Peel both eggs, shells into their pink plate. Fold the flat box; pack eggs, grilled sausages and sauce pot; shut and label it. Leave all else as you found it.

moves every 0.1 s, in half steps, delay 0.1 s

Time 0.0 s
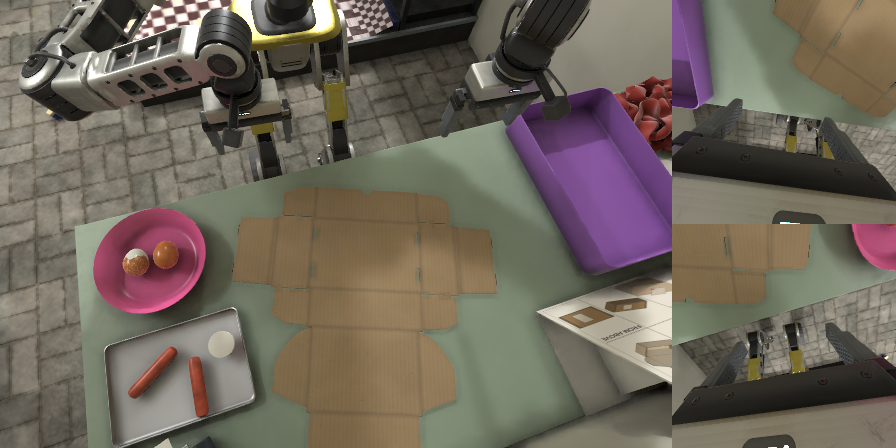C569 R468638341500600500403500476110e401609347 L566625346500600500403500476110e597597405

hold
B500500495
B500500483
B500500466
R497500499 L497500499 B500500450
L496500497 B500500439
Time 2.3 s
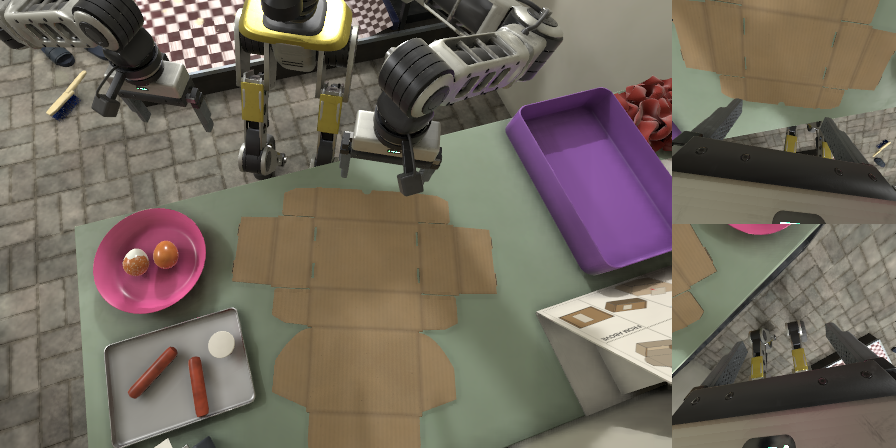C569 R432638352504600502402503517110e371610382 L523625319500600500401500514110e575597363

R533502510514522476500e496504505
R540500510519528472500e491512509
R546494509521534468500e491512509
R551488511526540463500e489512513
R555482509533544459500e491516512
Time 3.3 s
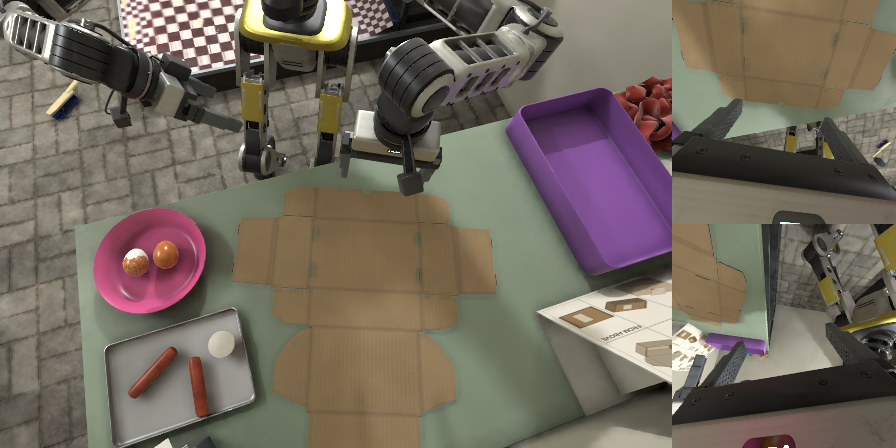C569 R458627354574564520457521588110e366616388 L523626319500600500401500514110e575597363

R527418444578564446500e486520521
R512416425583564443500e488520520
R496416409586562441500e491516516
R479420395590558439500e493514513
R465428382589554438500e498512508
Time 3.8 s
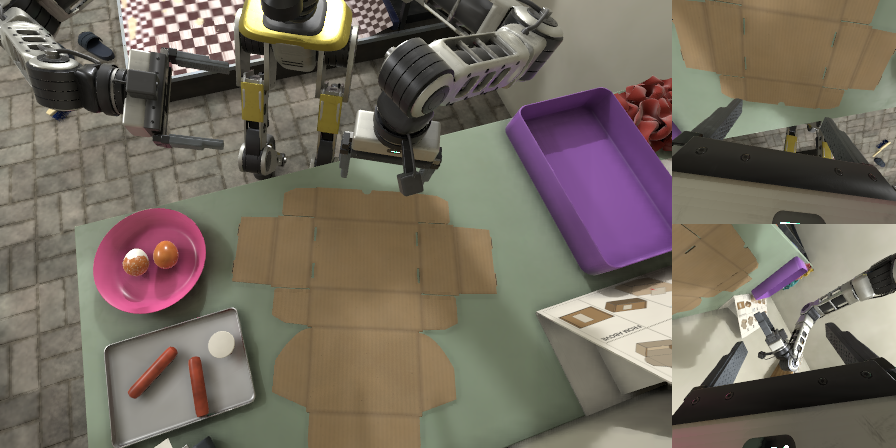C569 R461606335599510495509457590110e363620392 L523625319500600500401500514110e575597363

R455442376586552437500e500510504
R452458374582550437500e505506497
R450474375578546439500e511502487
R452488378572544440500e515496481
R456502385568544445500e519492476
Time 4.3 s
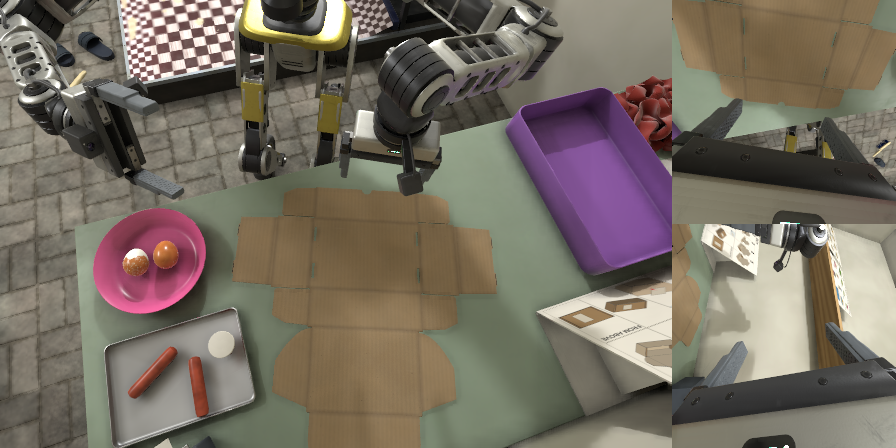C569 R448594302581478446494405530110e365621390 L523626319500600500401500514110e575597363

R460516394563544449500
R465524407560544451500
R469538419557544455500
R469546430555546459500
R468554445552548462500e534476466
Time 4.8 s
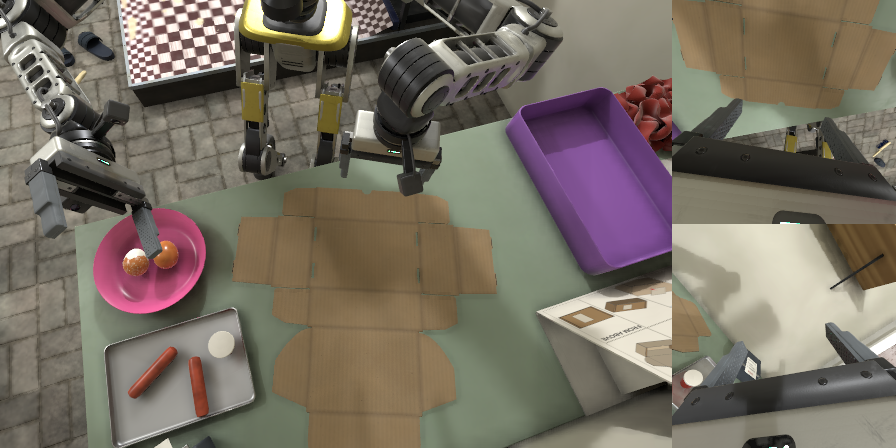C569 R439599279546487412456411490110e371618384 L523625319500600500401500514110e575597363

R466560459550548466500e531470469
R462560473546550468500e532470471
R460562485544552472500e533472473
R453562498542554477500e532474476
R448560510541556480500e531472478
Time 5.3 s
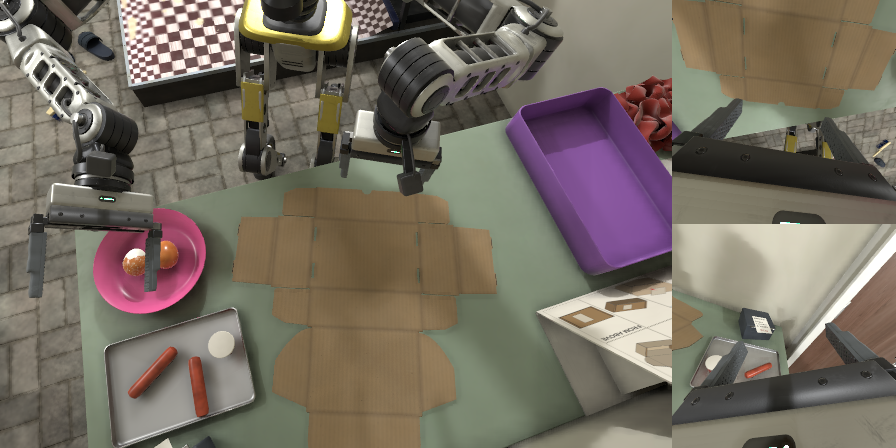C569 R429615269504521402424438483110e379612376 L523626319500600500401500514110e575597363

R443556520542558481500e532472480
R437554530545556487500e532468480
R435552540551552488500e530472484
R443546545554544486500e530476484
R455538543552532483500e526482486
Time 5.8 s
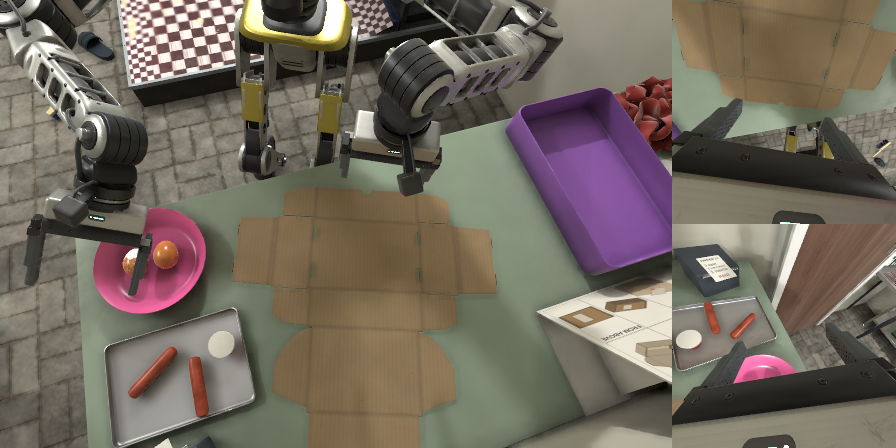C569 R411631276463563432411455506110e388603370 L523625319500600500401500514110e575597363

R469532540548522479500e520486491 Le500500500
R483526536544512476500e518486495
R492520532538506474500e512490498
R499516528533502473500e511490496
R504512525529500473500
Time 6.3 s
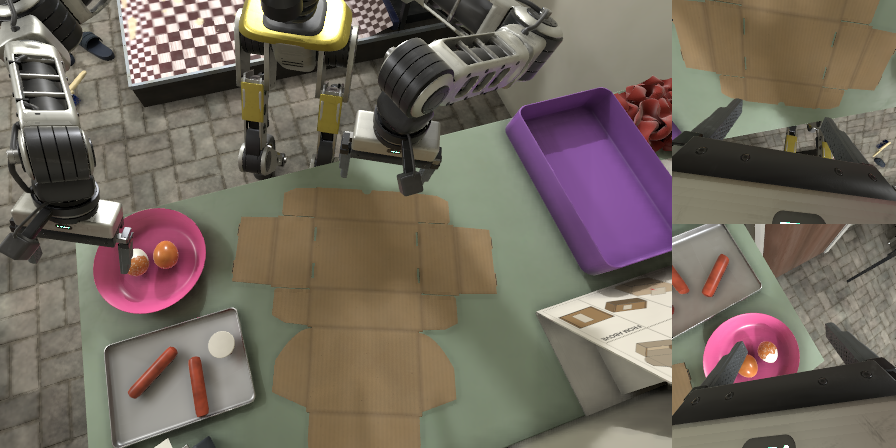C569 R406638286473591468404472504110e392600368 L523625319500600500401500514110e575597363

R508506523523498476500
R511504519520496478500
R510502518516496480500
R509500513511496483500
R508500510508498486500
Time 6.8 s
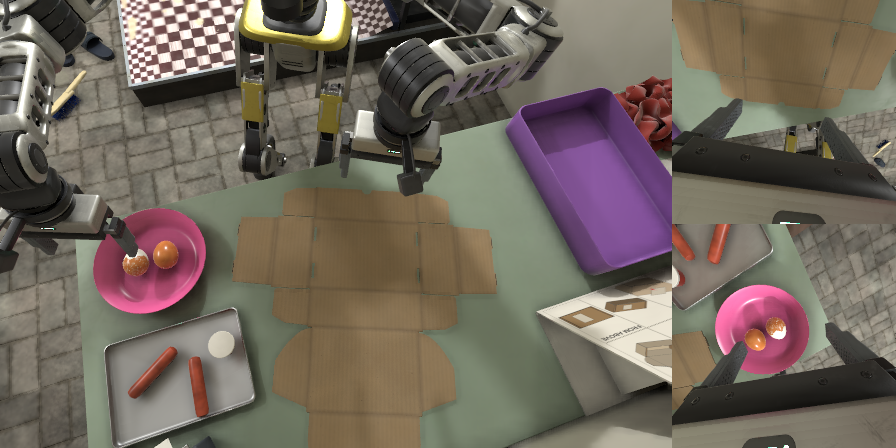C569 R408640291494599486400493498110e394600368 L523625319500600500401500514110e575597363

R504500507506498490500
R503500505504500495500
hold
R502500499502500499500
hold
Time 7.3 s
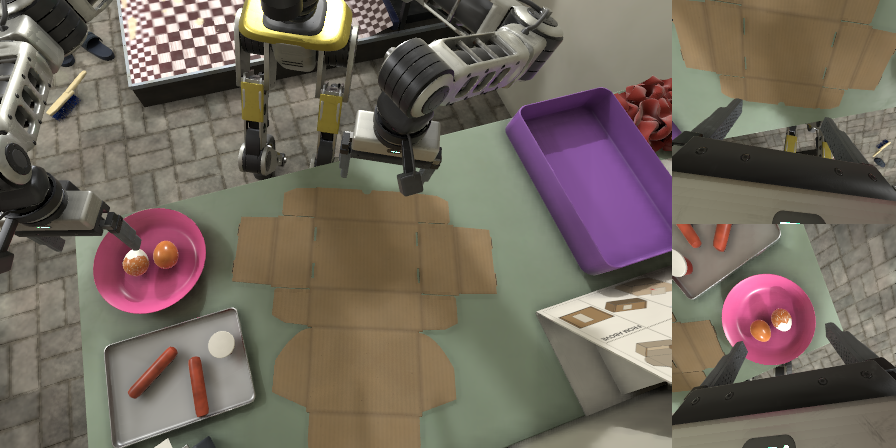C569 R409640293500599489400500497110e394600368 L523625319500600500401500514110e575597363

R500498500
hold
L498500501
L492502502500500504500
L481504503503498510500
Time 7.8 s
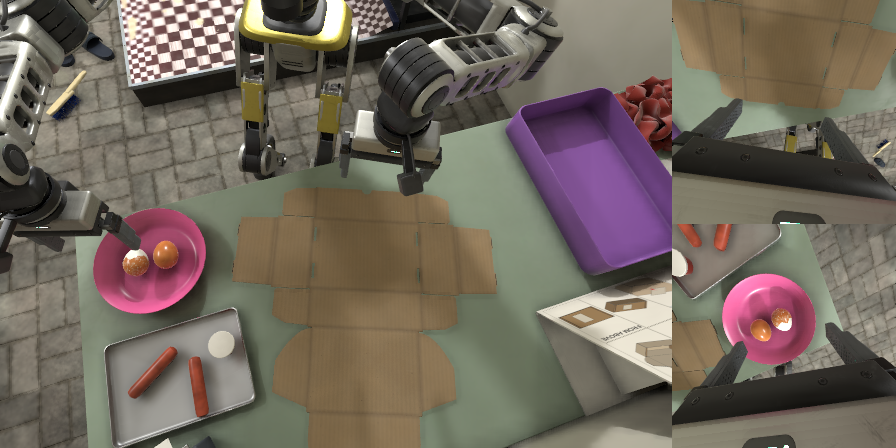C569 R409639293500599490400500497110e395599367 L523625319500600500401500514110e575597363

L470506507504496516500
L457506512506496519500e500504500
Re496494502 L445506516507494526500e497504499
L434502520511490533500e499510498
R500500500 L424496528517488539500e500510500
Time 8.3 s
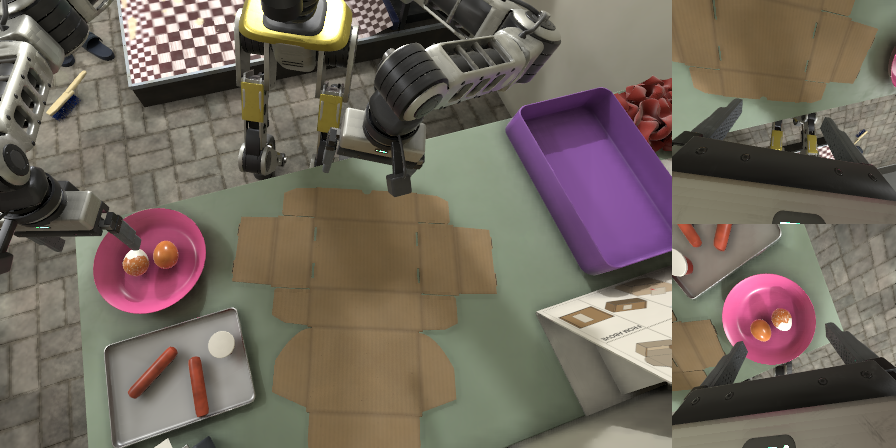C569 R409639293500599490400500496110e395599367 L514627322485599504402485511110e575598363

L415490533521486543500e504510503
L408482536528482546500e500516500
L404468541534478550500e499518498
L403454544542474552500e504518503
L406438540550472555500e500516500
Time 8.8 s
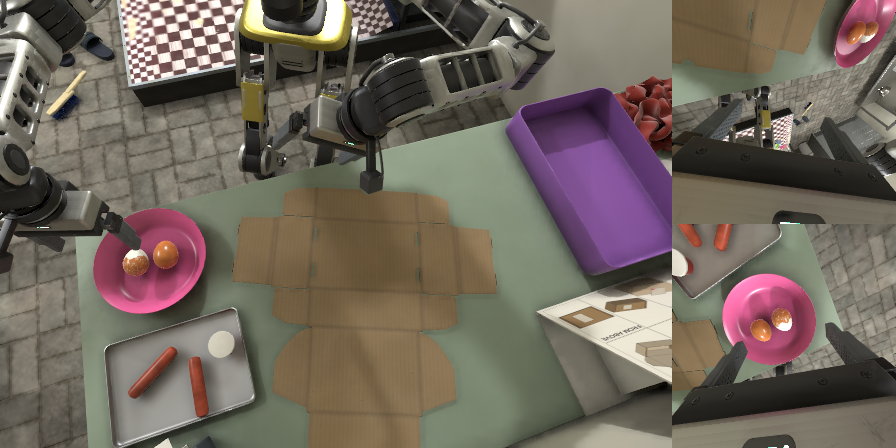C569 R409639293500599490400500496110e395598368 L489622332443579521418445484110e574602362

L411424537560468556500e501520502
L420412528571466555500e501522502
L432400514580466554500e501520502
L446394497590466551500e502526504
L461394478599466548500e503528505
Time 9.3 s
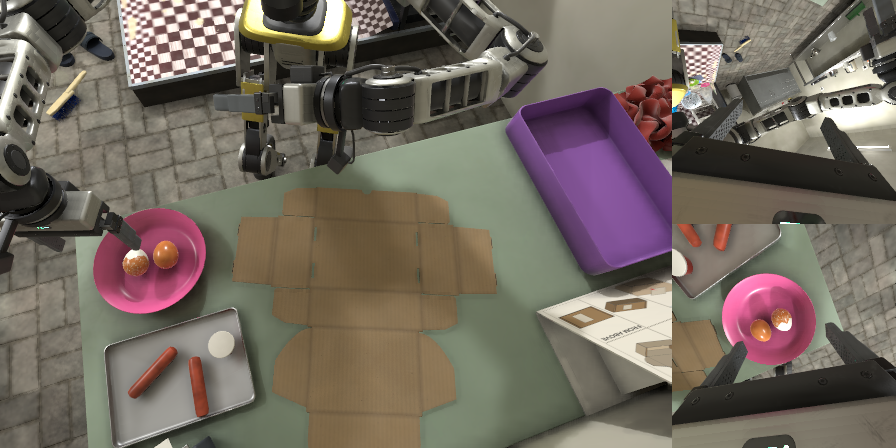C569 R409640293500599490400500497110e395599368 L468600340408525531461444427110e575608363

L475402459607468546500e503524505
L491420437614470542500e504528507
L502442417621472539500e500526504
L512468405625476537500e501528506
L514496397628482535500e494528501
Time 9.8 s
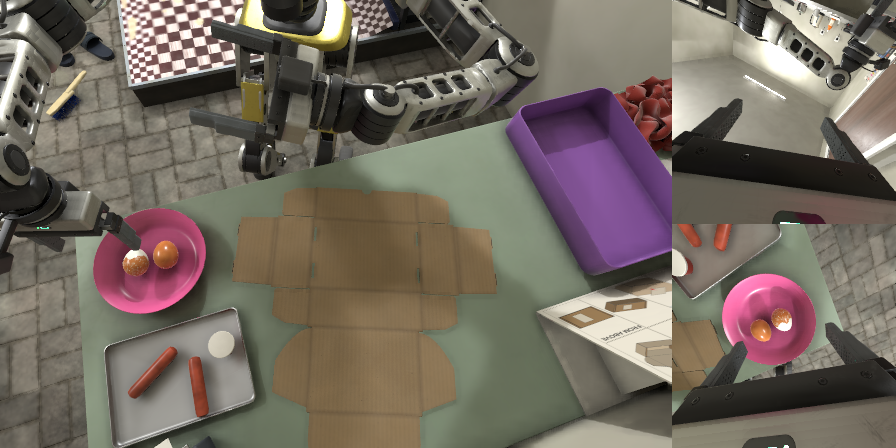C569 R409639293500599490400500497110e395598368 L463579327403474503492521402110e575612364

L515516389628490535500e488520495
L512534389627494536500e481518490
L509550395623496538500e477518487
L505564409621498539500
L501578422621500539500
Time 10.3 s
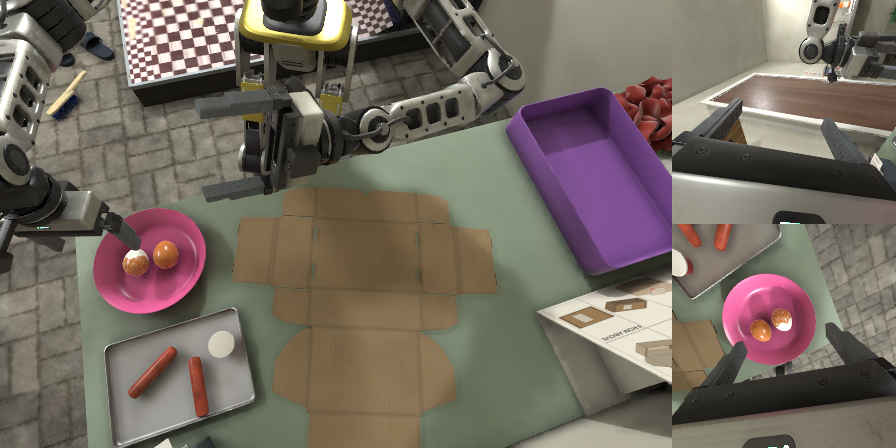C569 R409639293500599490400500497110e395598368 L466585299415471457478595479110e571617362

L496586438619500538500
L490592457613502536500
L484592475607502533500
L481588490603502530500e479510491
L478582505599504528500e482506492
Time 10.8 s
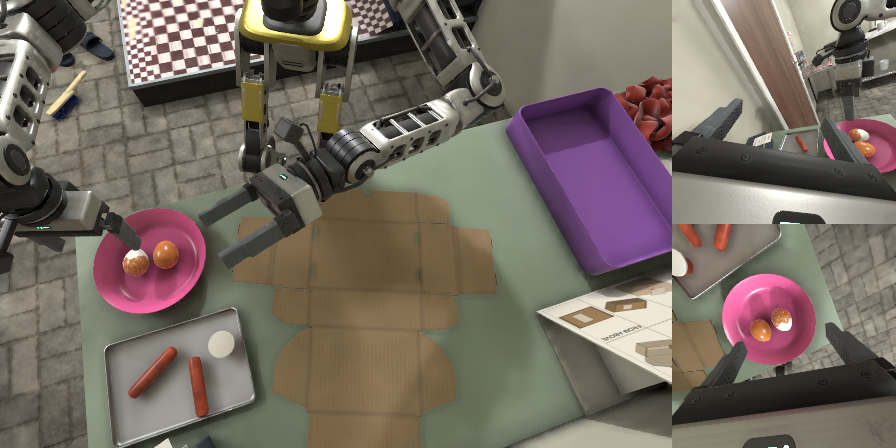C569 R409639293500599490400500497110e395598368 L464610285419505442450546574110e564623359

L477574517594504526500e482506492
L473564526586504524500e483508493
L473556531580504520500
L475546534571504518500
L478534535565506515500
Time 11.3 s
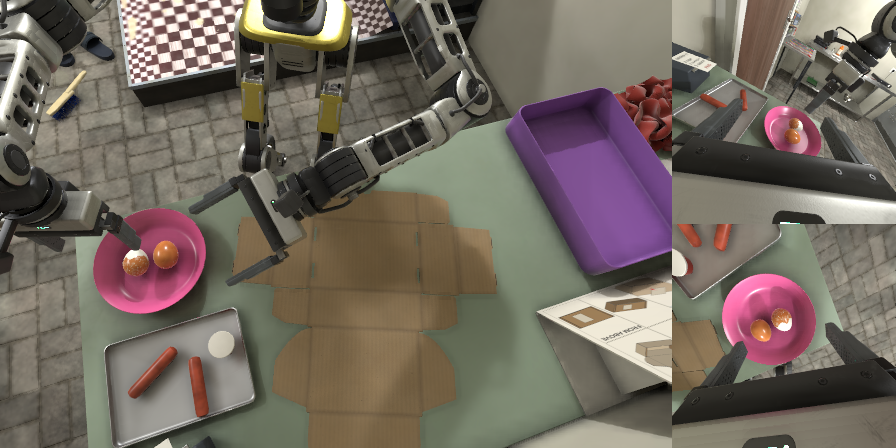C569 R409639293500599490400500497110e395598368 L457627290413529460452467581110e559626358

L482526533557506512500e489504497
L483520532549506510500e492502498
L486516528541504507500e492502498
L487510523532504508500e493504499
L491508516523502505500
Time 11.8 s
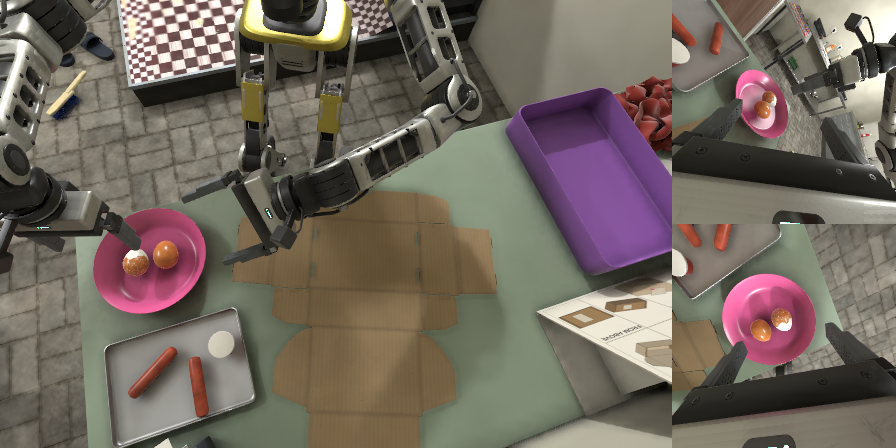C569 R409639293500599490400500496110e395598368 L453633299409534479460429558110e556627357

L495504512515502503500
L497502506507502501500
hold
L500500500500500500500
hold
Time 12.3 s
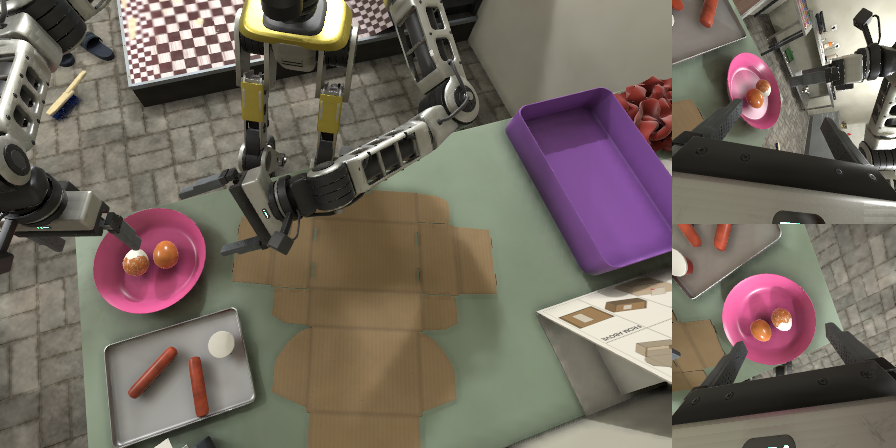C569 R409639293500599490400500497110e395598368 L452634301408534483462423552110e556627357

hold
R504544498496486500460
R505586497493472499460
R504600498496470500460
R506584499497476499480
R506568499497484499500
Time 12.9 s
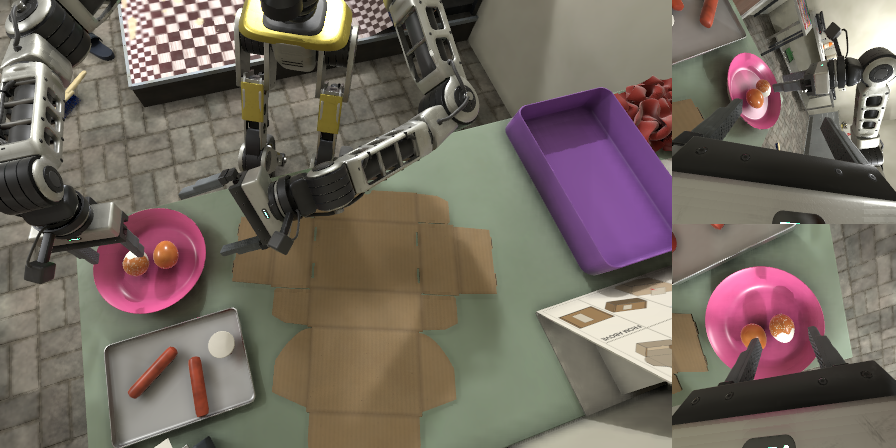C569 R410657292503599487403500478051e391609369 L452634301408534483462423552110e556627357

R503556496
R501546497
R502540499
R499524498
hold
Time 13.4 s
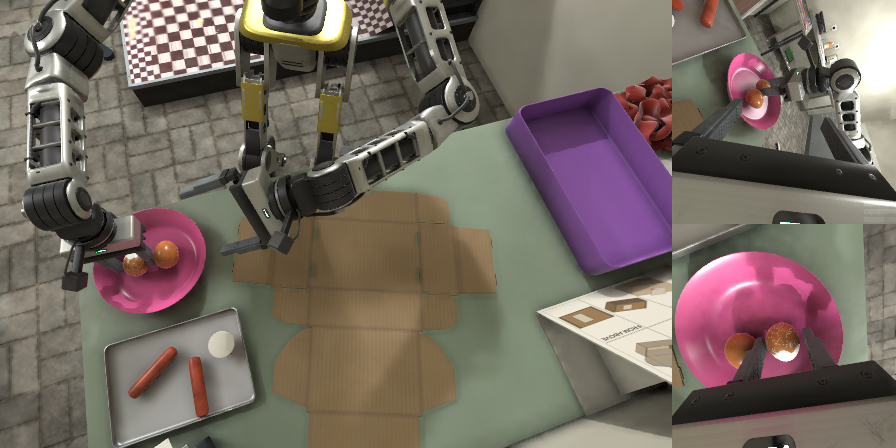C569 R411669292503599486403500475051e392614369 L452634301408534483462423552110e556627357

hold
hold
hold
hold
hold
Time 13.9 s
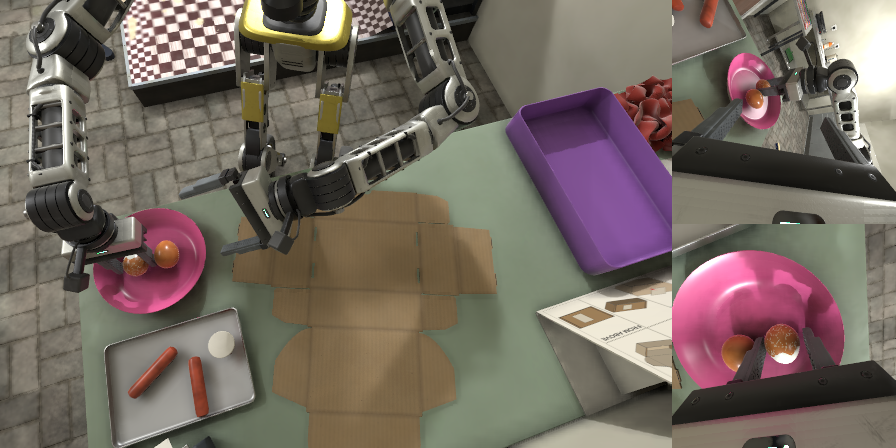C569 R411669291503599486403500475051e392614369 L452634301408534483462423552110e556627357

R500500500500500500495
hold
R500500500500500500495
hold
R500500500500500500495
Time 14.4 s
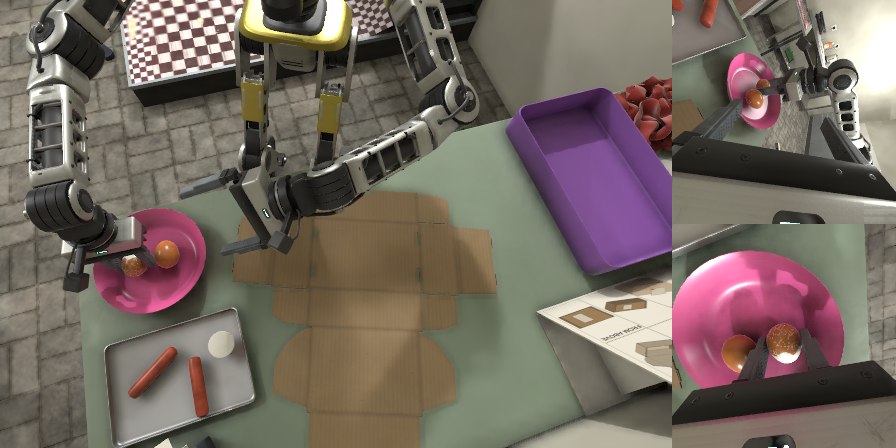C569 R411669291503599486403500475043e392614369 L452634301408534483462423552110e556627357

hold
R500500500500500500495
hold
hold
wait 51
R500494500 L497502499500500500460
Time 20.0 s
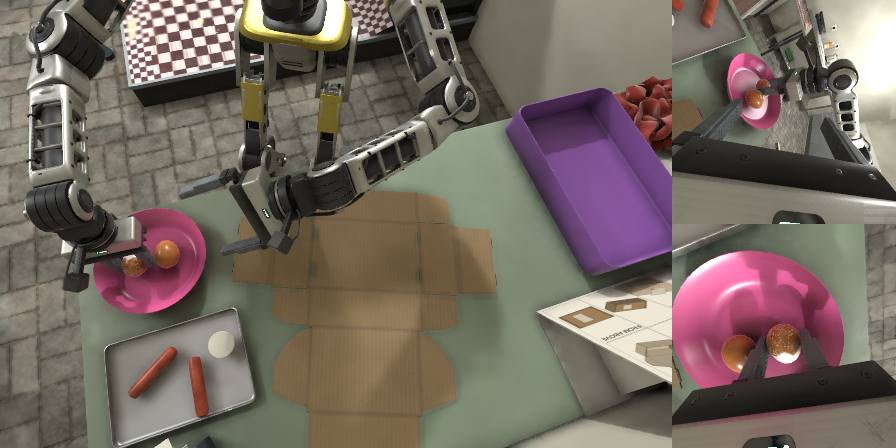C569 R411669291503599486403500475043e392614369 L452634301408534483462423552110e556627357

R501456502498498501500 L487508498500500500460
R501420502496492500500e478464505 L475516496500500500460
R505432502482470501500e454474516 L469520494500500500479
R513468500470444500500 L468520492
R518490499462430502500 L467520493
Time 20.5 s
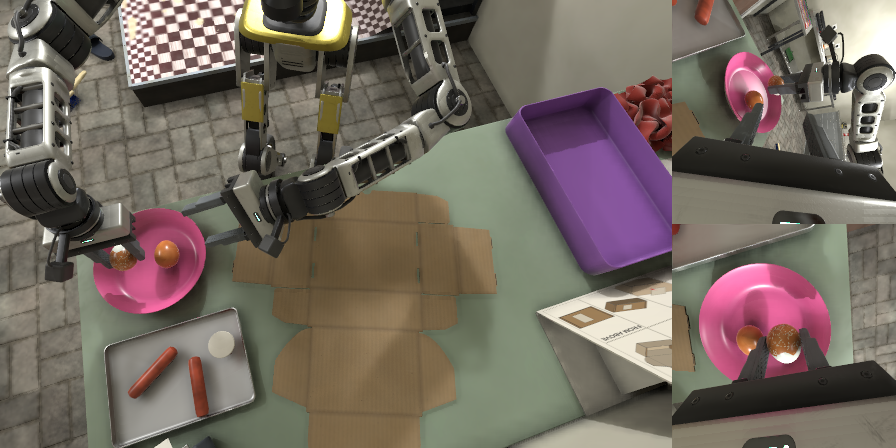C569 R412657292505597478408496461043e384610373 L447637300408534483462423552057e550629356

R519490501460428501500 L467520493
R522492502460430501500 L468520492
R522492502462430501500 L468520492
R523492504460428501500 L468520492
R521492505460428501500 L468520492
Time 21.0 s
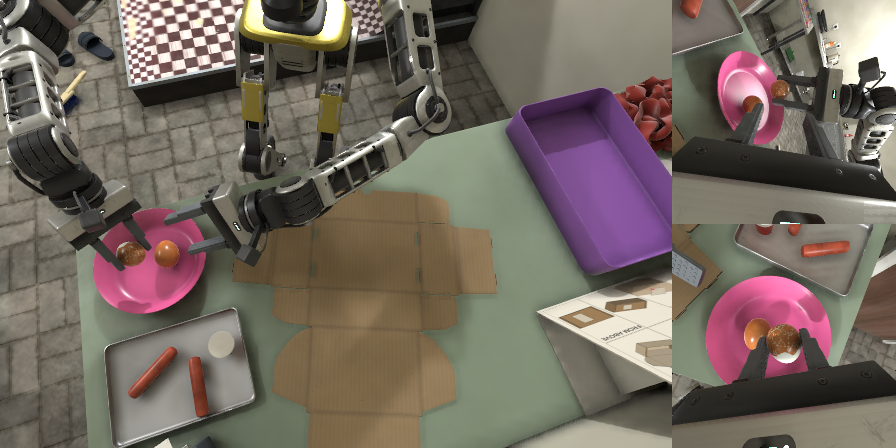C569 R417654292526585454450471418043e371617383 L438643298408534483462423552057e542631354

R522492506460428501500e478520526 L467520493
R520492507462434502500 L469520494
R512494505476458502500 L482514496
L495504498
hold
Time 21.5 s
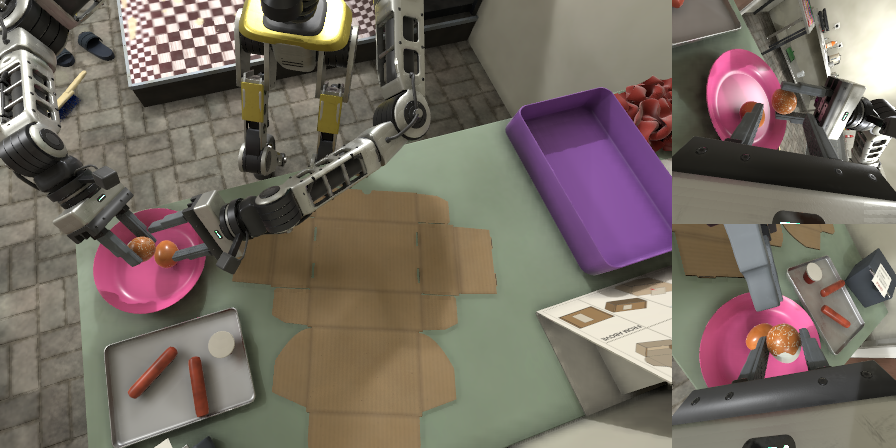C569 R421653293550572451494446416043e368621387 L431647297408534484462423552057e535633354

R503500501500500500500
hold
R500500500
hold
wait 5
L477506496
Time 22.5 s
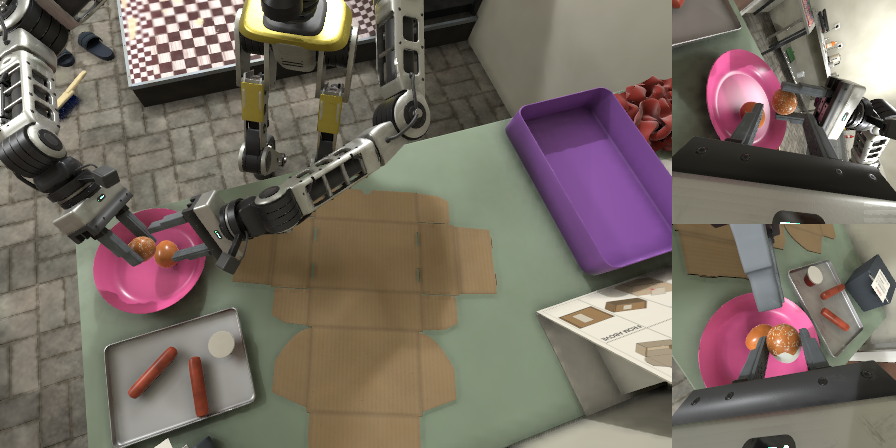C569 R422653293550571451495446416043e368621387 L431647297408534483462423552057e535633354

L455512493
L449514494
L460512494500498500500
L471510493
L476510493
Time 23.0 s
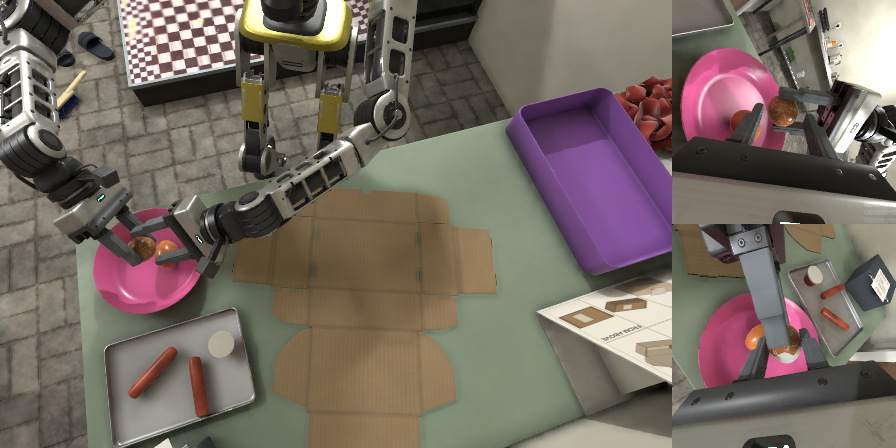C569 R422653293550571451495446416043e368621387 L421650295408534483462423551057e524633354

L485506497
hold
hold
hold
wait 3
L500500500500500500492
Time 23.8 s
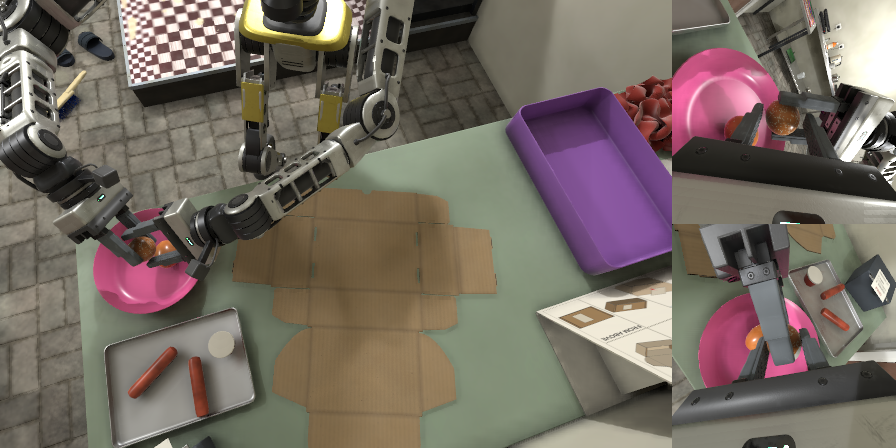C569 R422653293550571451495446416043e368621387 L419651295408534483462423551057e521633354

hold
L499498498
L499498498500500500492
hold
L499498503500500500492
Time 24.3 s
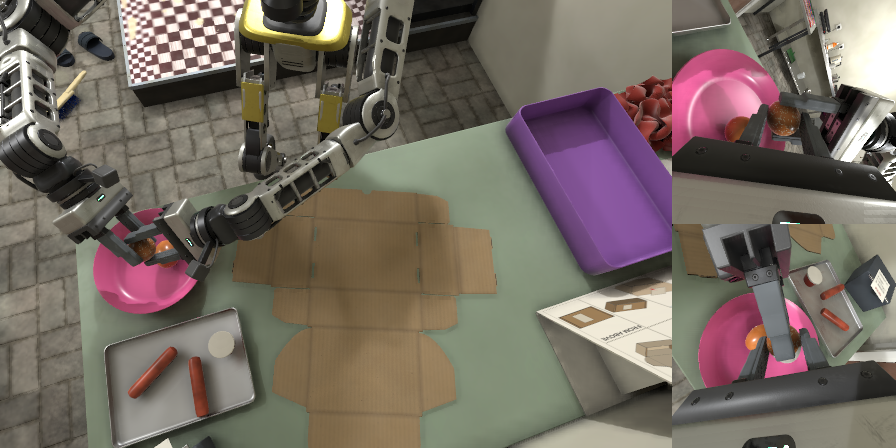C569 R422652293550571451495446416042e368621387 L419651294408534483462423551043e521633354

R500502500500500500505
hold
hold
hold
hold
hold
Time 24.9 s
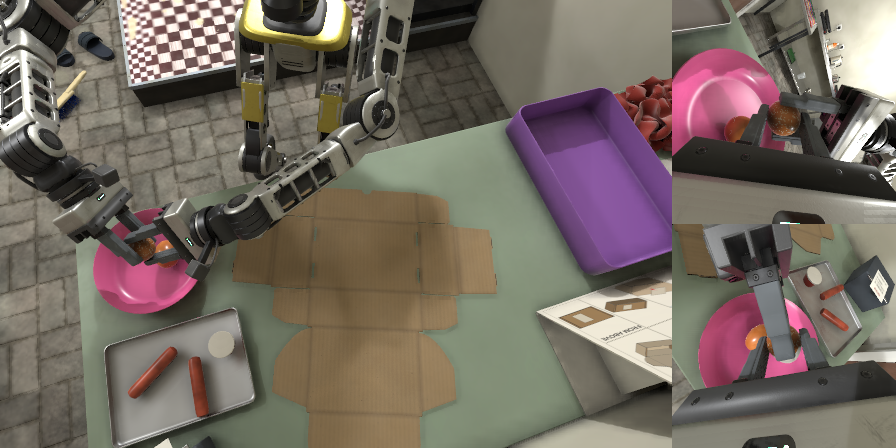C569 R422652293550571451495445416042e368621387 L419651294408535482461423551042e521633354

hold
hold
hold
hold
hold
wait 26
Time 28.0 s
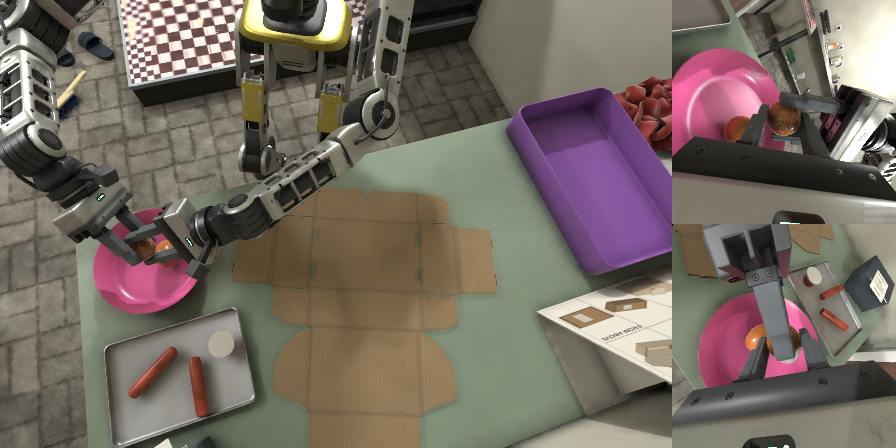C569 R422652293551571451495445416043e368621387 L419651294408534483462423551042e521633354

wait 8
L500500500
hold
L500498500
hold
hold
hold
hold
hold
hold
hold
R498504501
R496504500
R493506499
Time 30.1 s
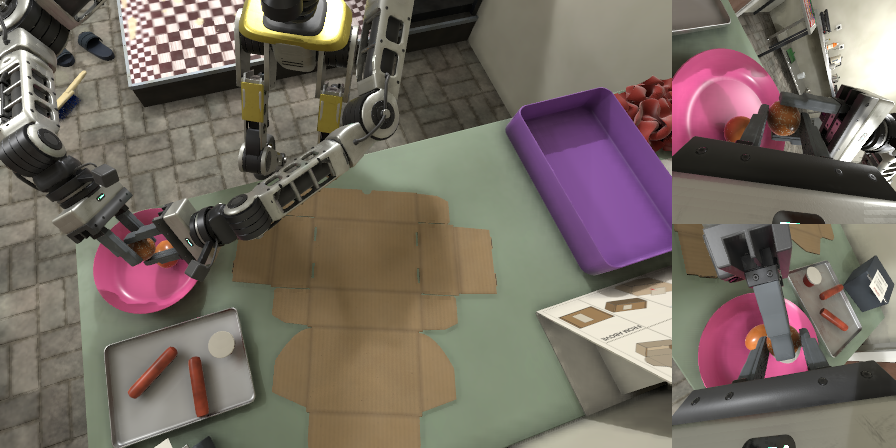C569 R422652293551571451495445417043e368621388 L419651294408535483462423551042e521633354

R490506499
R489508497 L503498501
R486508496
R485508497
R482508496
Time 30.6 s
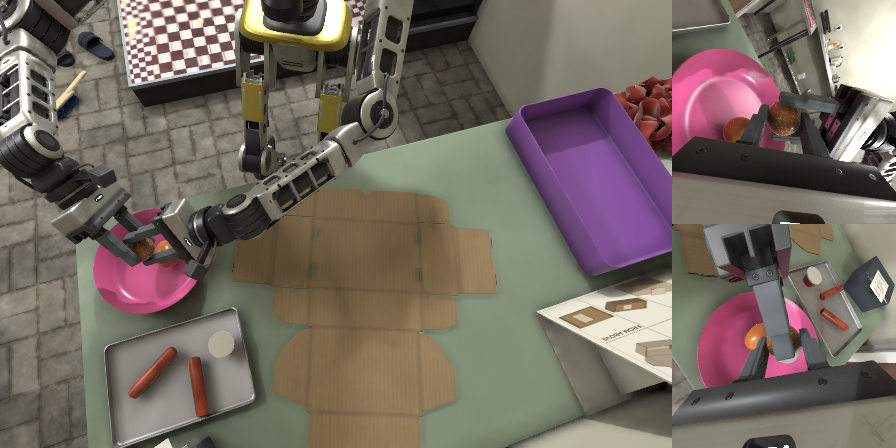C569 R421653293552570451495445416043e368622388 L418651294408534482461423551042e520633354

hold
hold
R486508496
hold
hold
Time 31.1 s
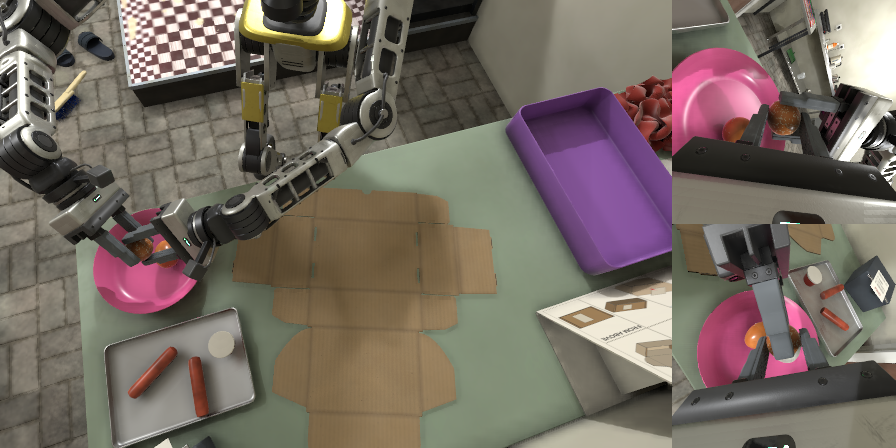C569 R421653293552570451496446416042e368622388 L418651294408534482462423551042e520633354

hold
R500500500500500500500
hold
hold
hold
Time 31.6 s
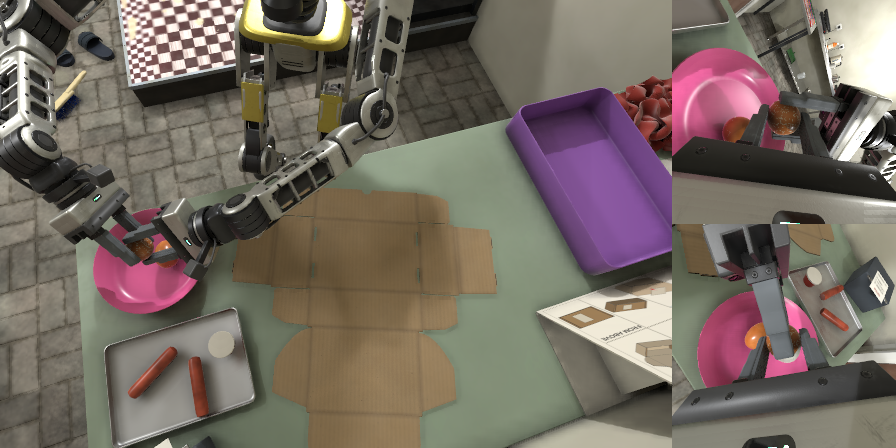C569 R421652293552570451495445416042e368622388 L418651294408535483462423551042e521632354

hold
R500500500500500500500
hold
hold
hold
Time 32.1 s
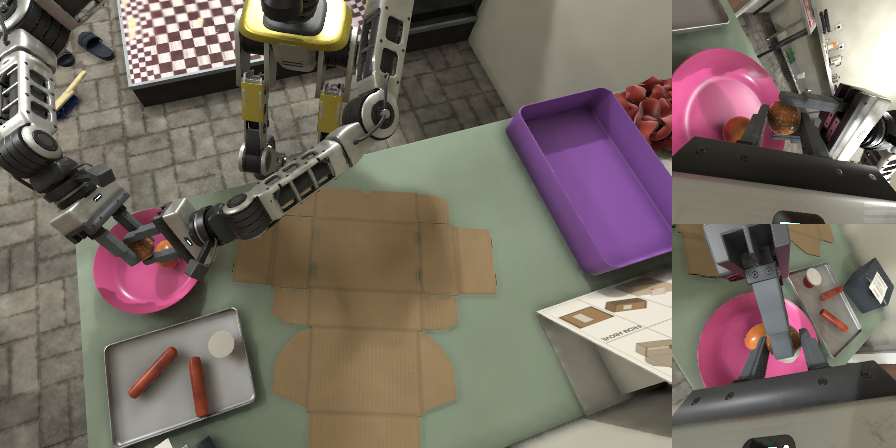C569 R421652293552570451495445417042e368622388 L418651295408534483462423551042e521633354

R500500500
R500500500500500500505 L502500499500500500504
L502500499500500500490
hold
hold
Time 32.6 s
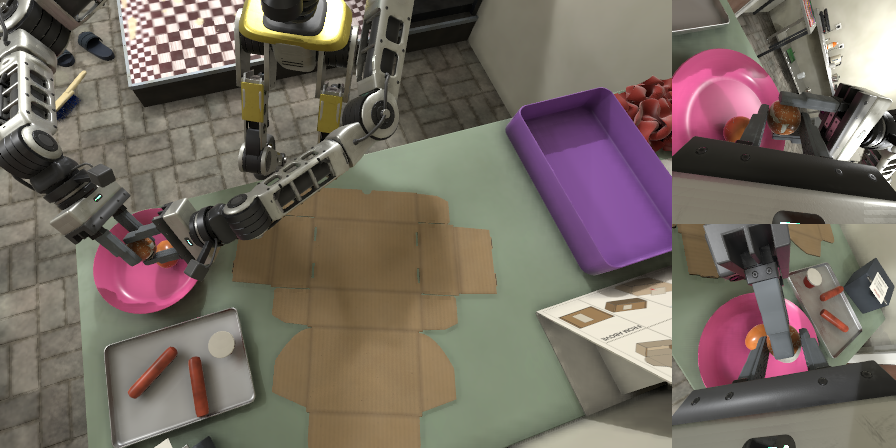C569 R421652293553570452496445416042e368622388 L418651294408534483462423551043e521633354

R500500500500500500516
hold
R500498500
hold
R485506497499502503500
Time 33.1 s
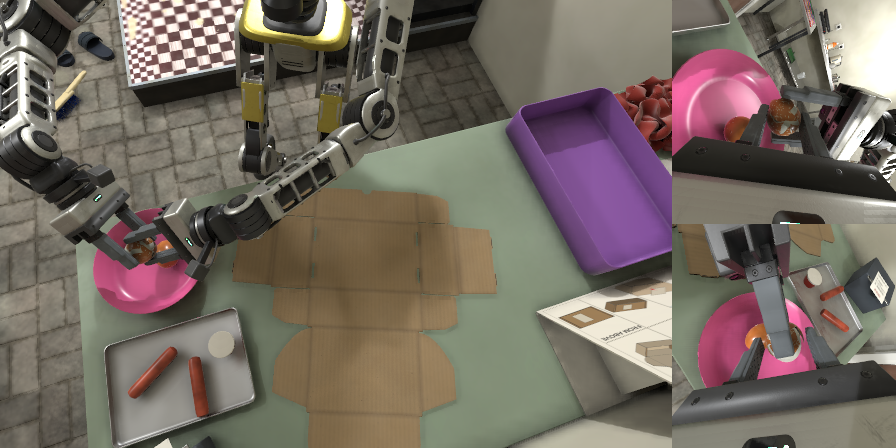C569 R421652293553570452496445416058e368622388 L419651294408534483462423551043e521633354

R460520490500504504500
R455524488499504503500 L500500500521492505500
R474512494494506501500 L500500500560478513500
R495500498490508503500 L500500500590468519500
R500498500488508502500 L500500500600464521500
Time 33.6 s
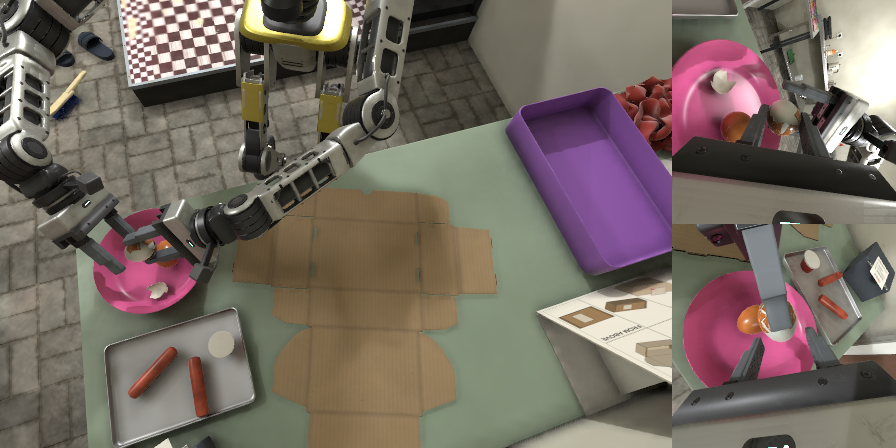C569 R414656292549570448494443418058e366623390 L419651294408534483463410523042e521632354

R500500500488508502500 L500500500600462521500e508488493
R500498500489508501500 L500500500599462519500
R502496499489508501500 L500500500600464521500
R501498497488508502500 L498500501602464520504
R499498498488508502500 L500500500602464520500
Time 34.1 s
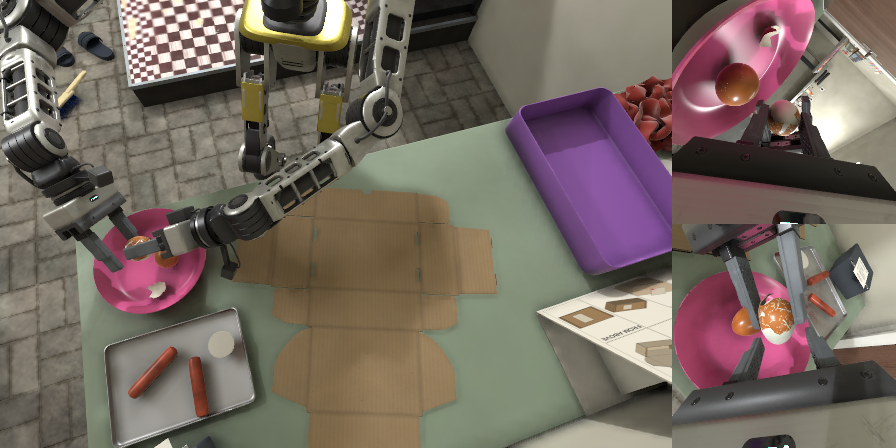C569 R414655291543564437489434425058e364624393 L419651294407534483486428432042e522630353

R498498501488508500500 L500498500600462521500e508484493
R500498500488508500500 L501500502599462519490
R500498500488508502500 L500498500599464519500
R500498500488508502500 L502500499600464521500
R499498498489510501500 L500500500600462521500
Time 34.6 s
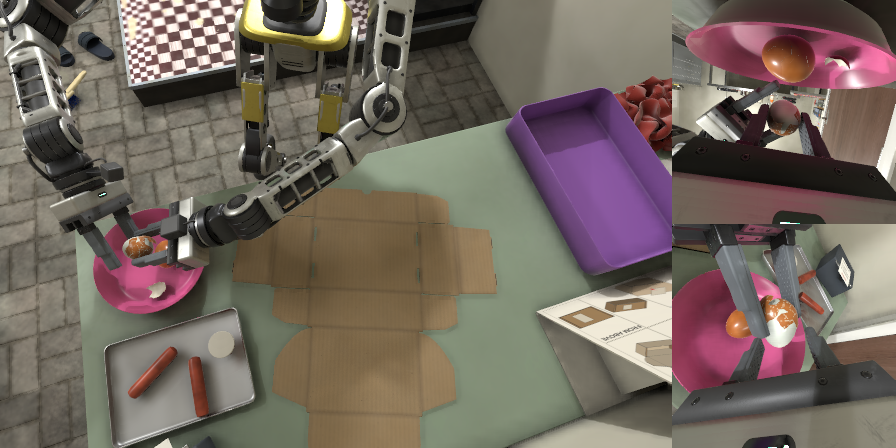C569 R414655291537557427485426434058e362626397 L419651294408534483522511403042e523627352

R499498498491508500500 L500500500579470516500
L500500500541486507504
L500500500510496501490
L500498500500500500493
L500500500
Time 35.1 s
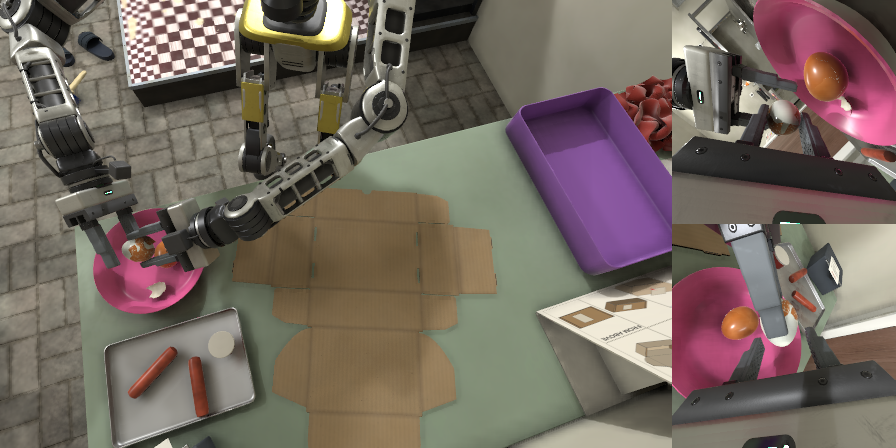C569 R414654291534554423482423439058e362627398 L419651294408534483534554423042e523625351

hold
hold
hold
hold
hold
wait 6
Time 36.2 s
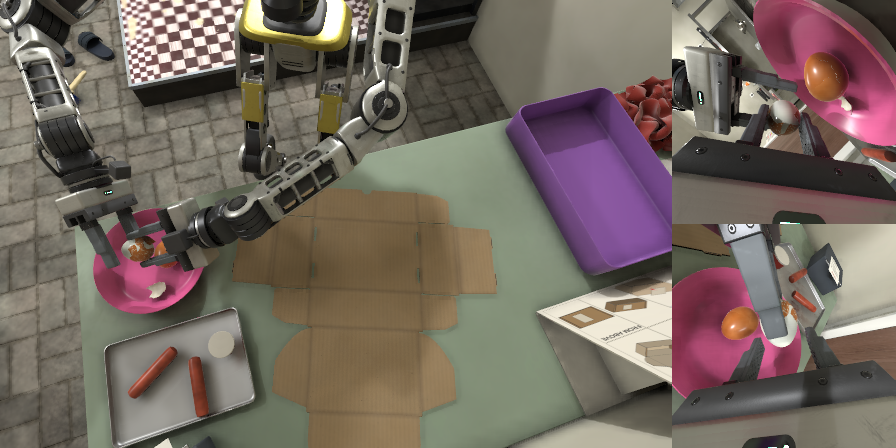C569 R414654291534554423482423439058e362627398 L419651294408534483534554423042e523625351

hold
hold
hold
hold
hold
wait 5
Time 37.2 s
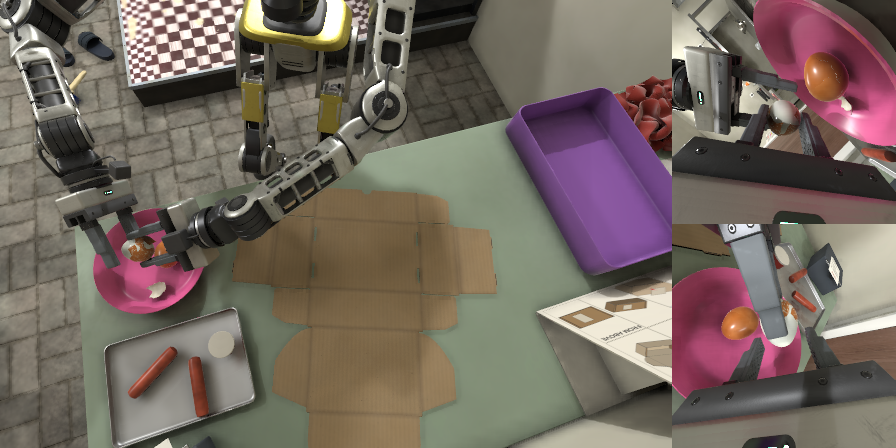C569 R414654291534554423482423439058e362627398 L419651294408534483534554423042e523625351

hold
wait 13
R518494504e502494495
R535488506
R539484504
R529490503
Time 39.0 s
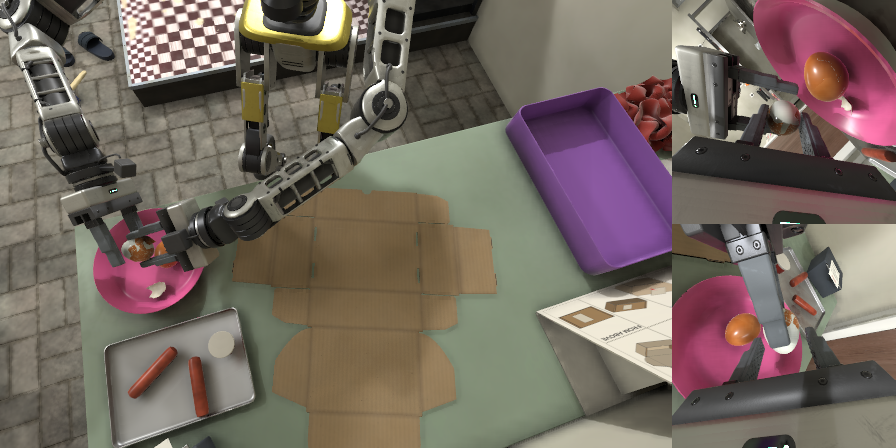C569 R419653292534554423482423439058e363627396 L419651294408534483534554423042e523625351

R517494502
hold
hold
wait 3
R500500500500500500495
hold
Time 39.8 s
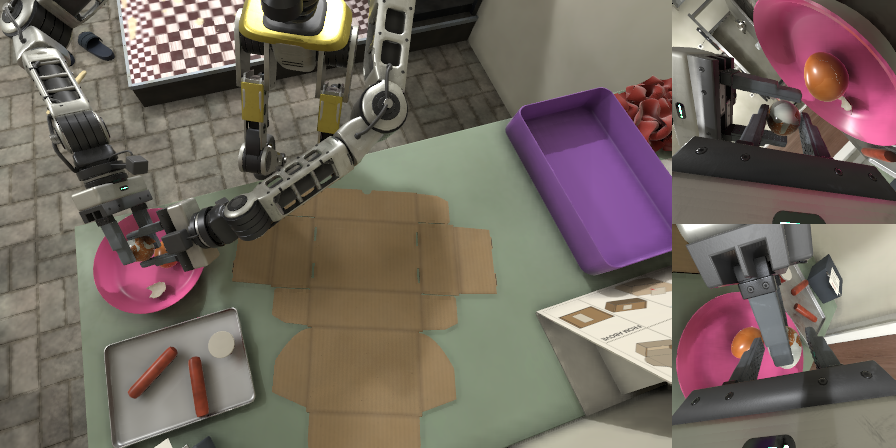C569 R422652292534554423482423439058e364627395 L419651294408534483534554423042e523625351

R500498500
R500498500500500500495
hold
R500500500500500500495
hold
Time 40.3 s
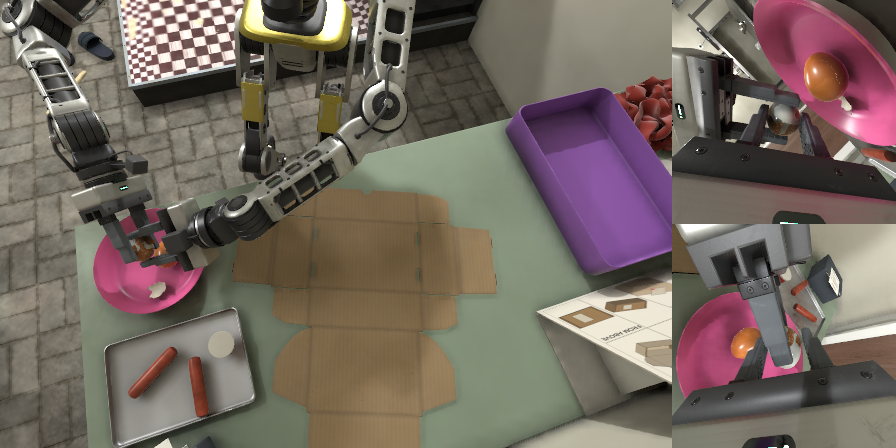C569 R422651292534554423482423439043e364627395 L419651294408534483534554423042e523625351

R500500500500500500495
hold
R500500500500500500495
hold
R500500500500500500495 L500500500498500501504
